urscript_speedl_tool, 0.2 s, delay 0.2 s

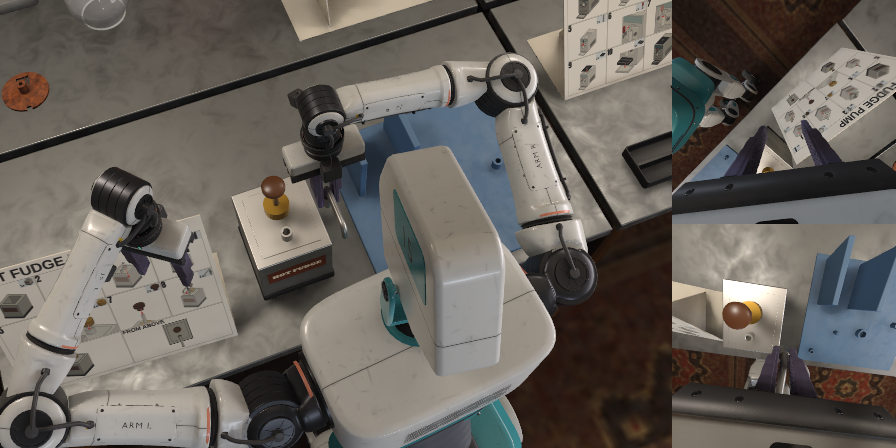R -23 1198 626, 2 100 -4, 94 -1 35, 18. L -278 1102 443, 0 100 0, -96 0 26, 63. Base. Camera 1460, -1 90 43, 100 1 0

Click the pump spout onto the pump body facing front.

speedl(in_tool([-0.006, -0.152, 0.024, 0.00, 0.00, 0.00]), a=5) # right
rq_move(255) # right
speedl(in_tool([0.000, 0.000, 0.000, 0.00, 0.00, 0.00]), a=5) # left
rq_move(129) # left
set_base([0.000, 0.000, 0.00])
